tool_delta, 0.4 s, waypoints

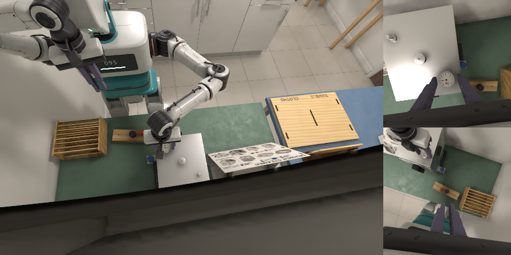R -279 555 378, 6 100 -7, -95 3 -32, 12. L -58 773 227, 0 100 0, -99 0 -15, 57. Base. Camera 1056, 7 92 39, 100 -8 0

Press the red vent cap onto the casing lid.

R500501500499501499500 L498498476500499500500 B500500500
